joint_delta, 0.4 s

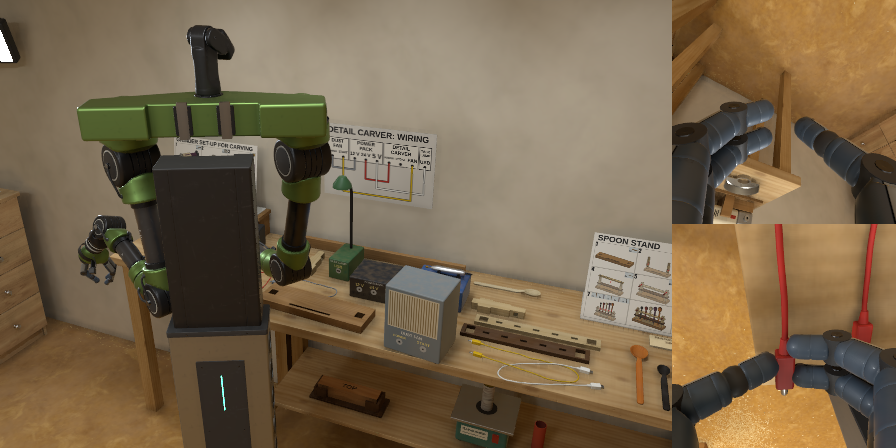R joints -31 8 81 26 -59 138, 469 64 883, -5 -1 -100, -40 -92 3, 6, tips 0 -12 128, 12 10 130, -12 12 130. L joints 40 -20 132 -24 -76 -120, 326 450 1037, 31 3 -95, -9 100 0, 15, tips 0 17 145, 12 -16 146, -12 -16 146. Torso joints 779. Base. Camera -1449 -237 2030, 91 -4 -42, -5 -100 0

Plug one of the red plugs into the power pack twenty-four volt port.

R530485574550396385494t500513491i500489494m500488493 L500500500500500500501t500500500i500500500m500500500 B500500500
